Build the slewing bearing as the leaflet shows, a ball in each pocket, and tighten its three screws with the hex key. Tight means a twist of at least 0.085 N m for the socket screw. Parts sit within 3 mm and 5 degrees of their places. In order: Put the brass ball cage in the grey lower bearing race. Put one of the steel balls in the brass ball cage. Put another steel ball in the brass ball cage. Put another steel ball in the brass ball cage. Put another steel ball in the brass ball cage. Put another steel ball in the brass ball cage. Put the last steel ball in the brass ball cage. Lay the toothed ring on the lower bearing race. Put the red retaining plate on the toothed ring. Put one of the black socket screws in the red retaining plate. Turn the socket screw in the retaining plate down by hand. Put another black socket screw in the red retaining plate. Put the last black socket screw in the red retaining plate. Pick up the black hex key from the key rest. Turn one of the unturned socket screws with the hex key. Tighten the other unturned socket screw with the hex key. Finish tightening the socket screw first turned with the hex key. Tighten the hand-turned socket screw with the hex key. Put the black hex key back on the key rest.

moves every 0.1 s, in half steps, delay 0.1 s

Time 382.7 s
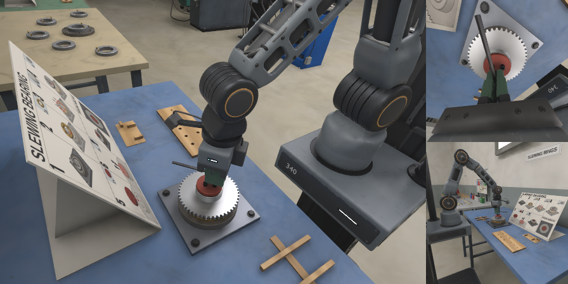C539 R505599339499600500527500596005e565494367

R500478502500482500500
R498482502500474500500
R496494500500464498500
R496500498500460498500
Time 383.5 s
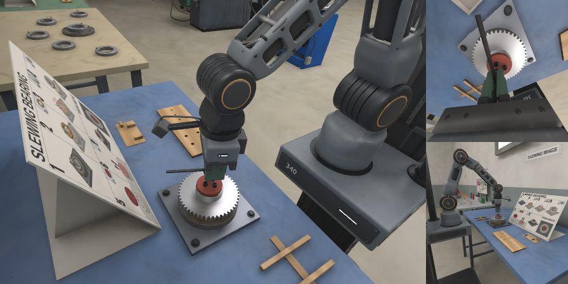C539 R504596339500600500482500598005e565494367

R494500502500460500500
R494500502500460500500
R494500502500460500500
R494500500500460500500
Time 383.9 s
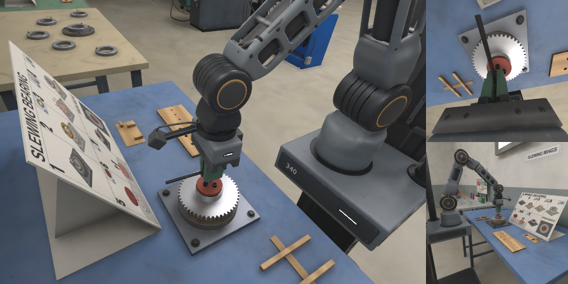C539 R503596339500600500454500589005e564494367

R494500500500458500500
R494500500500458500500
R494498502500460500500
R496498500502460500500
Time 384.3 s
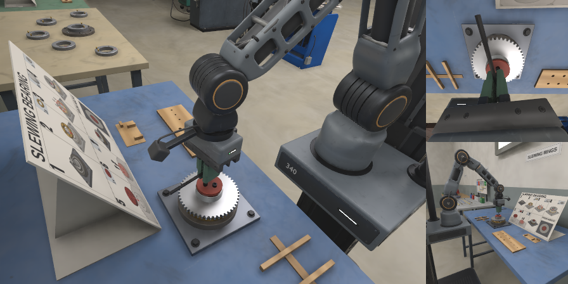C539 R502596339500600500429500571005e563495367

R496500500502460500500
R496500500500460500500
R498500500500460500500
R500500500500458500500
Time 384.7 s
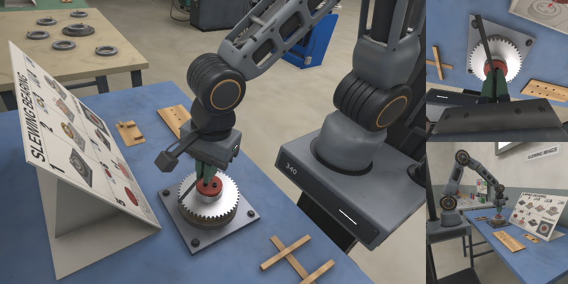C539 R501596339500600500412500547005e563495367

R500500500500458500500
R500500500500460500500
R500500500500460500500
R500500500500460500500
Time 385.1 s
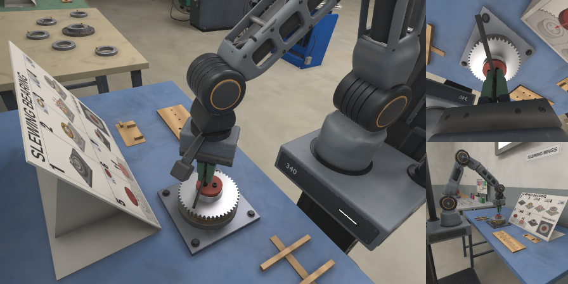C539 R501596339500600501402500519005e563495367

R500500500500460500500
R500500500500460500500
R500500500500458500500
R500500500500458500500
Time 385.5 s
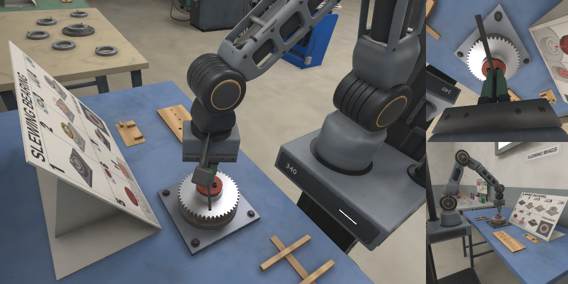C539 R501596339500600501401500489005e563495366

R500500500500460500500
R500500500500460500500
R500500500500460500500
R500500500500460500500
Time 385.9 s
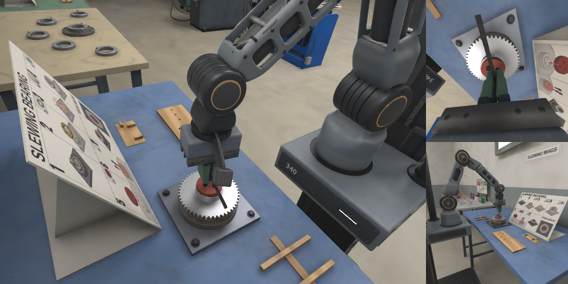C539 R501596339500600501408500460005e563495366

R500500500500460500500
R500500500500458500500
R500500502500458500500
R500498502500460500500
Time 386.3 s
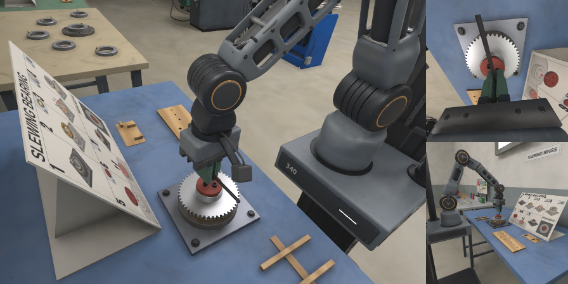C539 R501596339500600501424500435005e563495366

R500498500500460500500
R500500498500464500500
R498500498500470500500
R498500500500478500500
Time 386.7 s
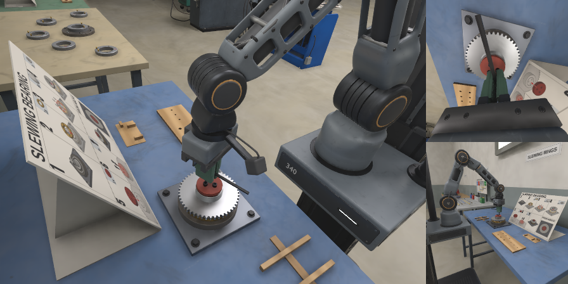C539 R501596339499600501445500417005e563495367

R500500500500484500500
R500500500500490500500
R500500500500494500500
hold
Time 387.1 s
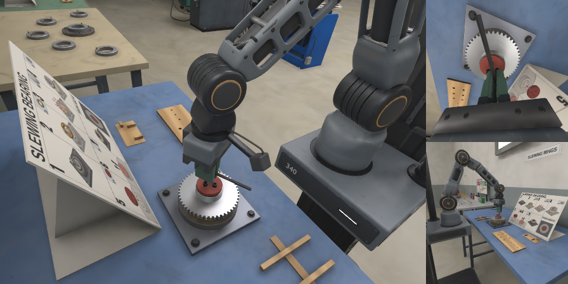C539 R501596339499600501454500411005e563495366

R500500500500498500500
hold
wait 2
R500502502
hold
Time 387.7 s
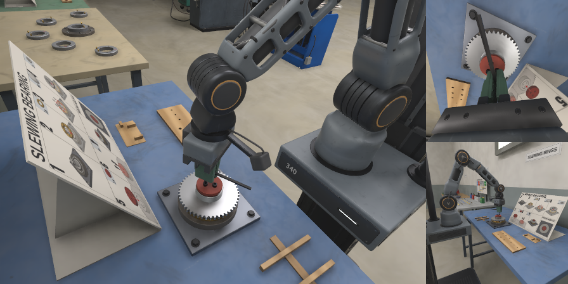C539 R501596339499600501455500411005e563495366

R500504500
hold
R500504500
hold
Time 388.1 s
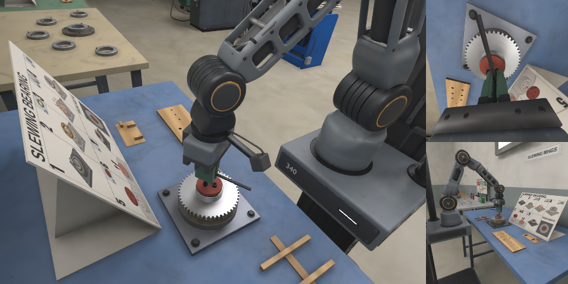C539 R501596339499600501455500411005e562495366

R500502500
R500502500
R500504500
R500504500
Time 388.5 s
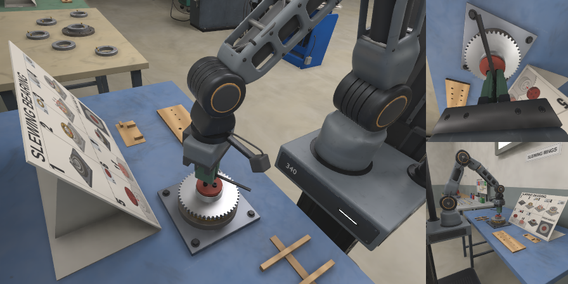C539 R501597339499600501455500411005e562495366

hold
R500500500
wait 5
R500498500
R500496500
R498494500500500498500
hold
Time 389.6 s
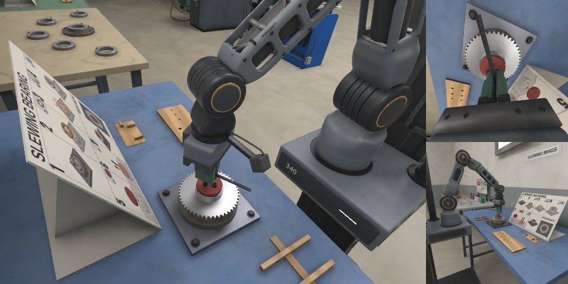C539 R501597339499600501455500411005e562495366

R498498500
hold
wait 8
R502500500
hold
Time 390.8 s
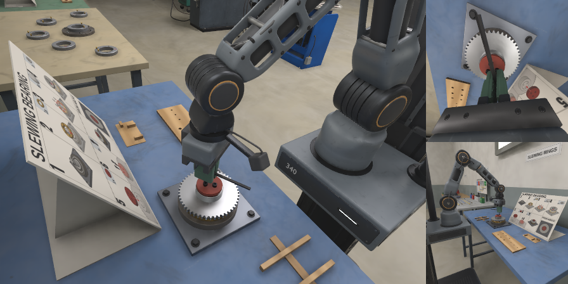C539 R500596339500600501455501411005e562495366

hold
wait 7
R502502500
R502504500
R500506500
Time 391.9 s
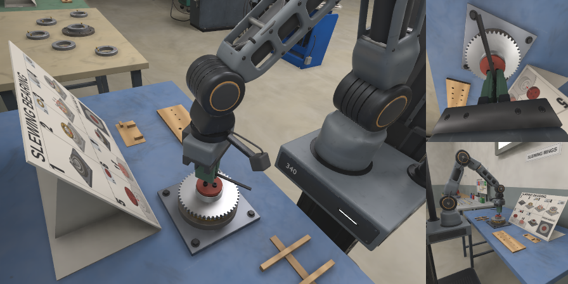C539 R501596339500600501455501411005e562495366

R500506500
R500504500
R500504500
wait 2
R500504502
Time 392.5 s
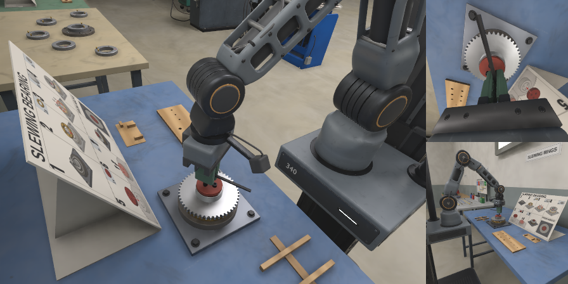C539 R501597339500600501455501411005e562495366

hold
hold
R500500500
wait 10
R500502500
R500504500
hold
R500504500500504500500
R500504500500510500500
R500504500500514500500
R500504500500516500500
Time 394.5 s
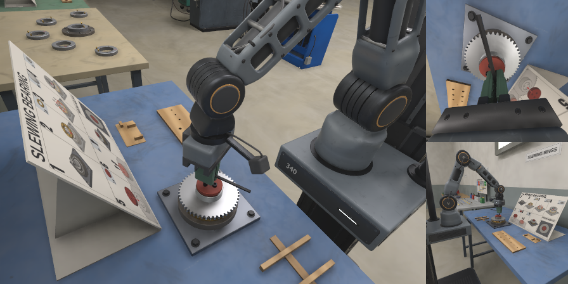C539 R501597339500600501452500412005e562495366

R500504500500518500500
R500504500500518500500
R500504500500518500500
R500504500500518500500
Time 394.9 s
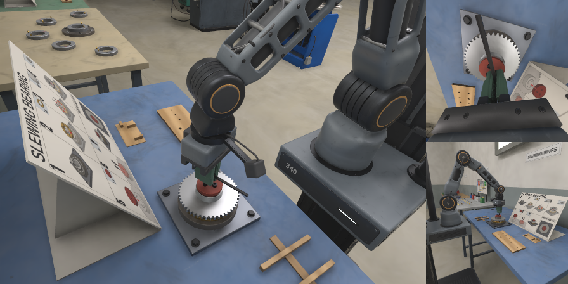C539 R501597339500600501442500418005e562495366

R500504500500518500500
R500504500500516500500
R500504500500516500500
R500502500500518500500
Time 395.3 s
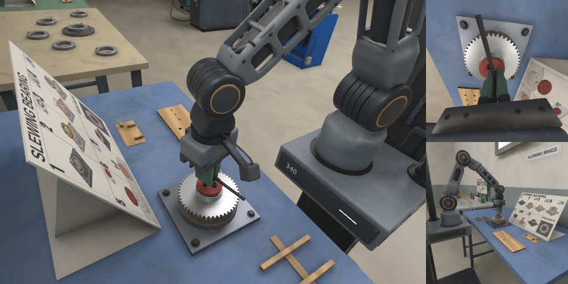C539 R501597339500600501433500426005e562495366

R500504500500518500500
R500504500500516500500
R500504500500516500500
R500504500500518498500
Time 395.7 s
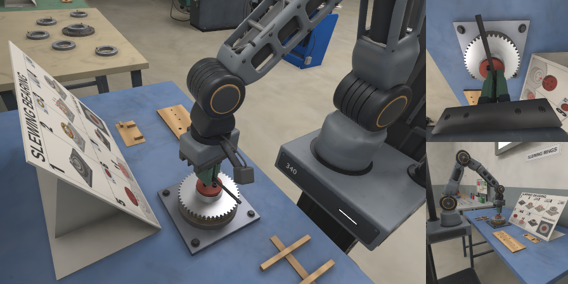C539 R501597339500600500424500435005e562495366

R500502500500518498500
R500504500500518500500
R500504500500518500500
R500504500500518500500
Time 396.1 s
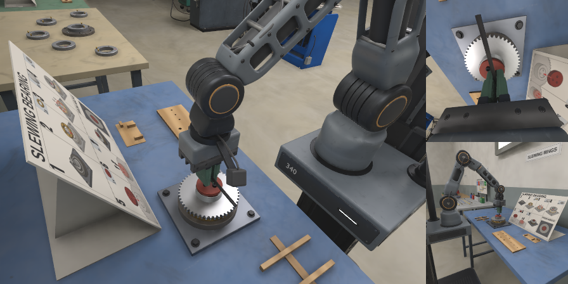C539 R501597339500600501417500445005e562495366

R500504500500516500500
R500504500500516500500
R500504500500518500500
R500502500500518500500
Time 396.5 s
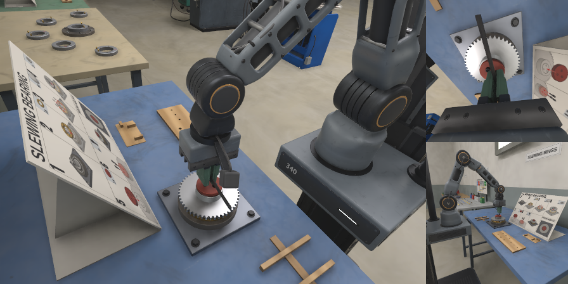C539 R501597339500600501411500455005e562495366

R500504500500516500500
R500504500500516500500
R500504500500518500500
R500504500500518500500
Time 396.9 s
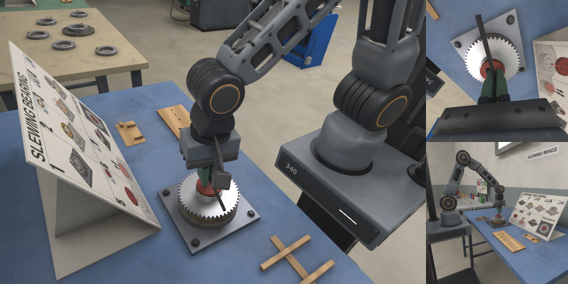C539 R501597339500600500406500466005e562495366

R500504500500518500500
R500504500500516500500
R500502500500516500500
R500504500500518500500
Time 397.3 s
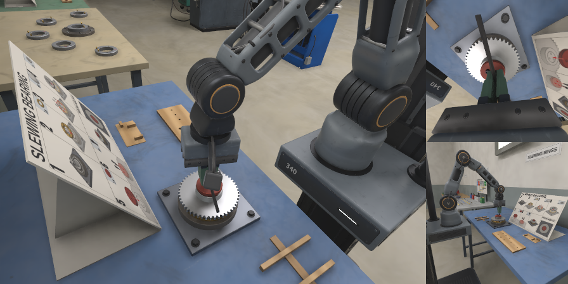C539 R501597339500600500402500478005e562495366

R500504500500518500500
R500504500500516500500
R500504500500516500500
R500502500500518500500
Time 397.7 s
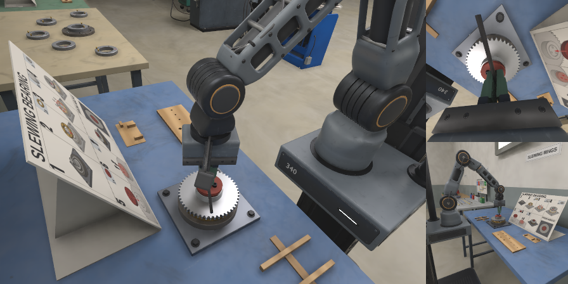C539 R501597339500600500400500490005e562495366

R500504500500518500500
R500504500500516500500
R500504500500516500500
R500504500500518500500
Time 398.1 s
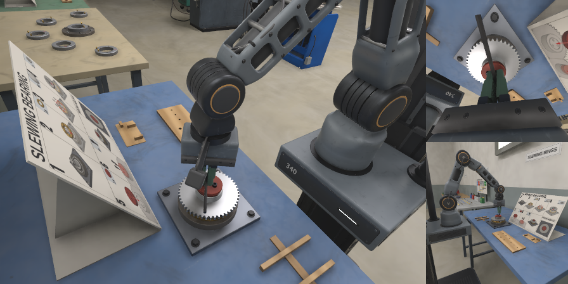C539 R501597339500600500400500502005e562495366

R500502500500518500500
R500504500500516500500
R500504500498516500500
R500504500498518500500
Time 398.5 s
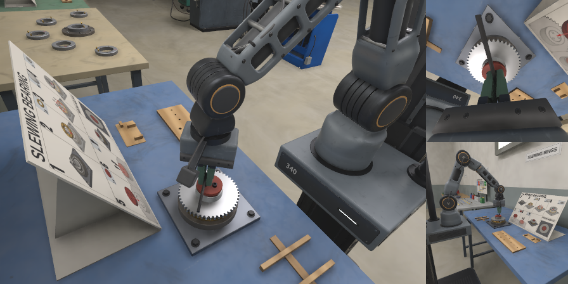C539 R501597339500600501401500514005e562495366

R500502500500518498500
R500504500500516498500
R500504500500516500500
R500504500500518500500
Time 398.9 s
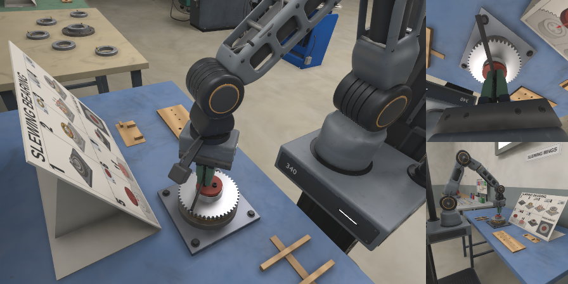C539 R501597339500600500404500526005e562495366

R500504500500518500500
R500502500500518500500
R500504500500516500500
R500504500500516500500
